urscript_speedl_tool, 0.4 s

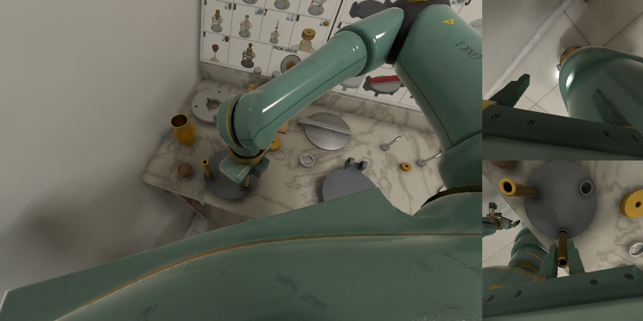R 10 422 167, 0 100 0, 63 0 78, 16. L -240 883 -72, 0 100 0, 97 0 26, 110. Base. Head -15 64. Camera 1351, 0 90 44, 100 0 0

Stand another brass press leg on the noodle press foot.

speedl(in_tool([-0.001, -0.002, 0.014, 0.00, 0.00, 0.00]), a=5) # right
rq_move(233) # right
speedl(in_tool([0.000, 0.000, 0.000, 0.00, 0.00, 0.00]), a=5) # left
rq_move(0) # left
set_base([0.000, 0.000, 0.000])
set_head([0.00, 0.00])
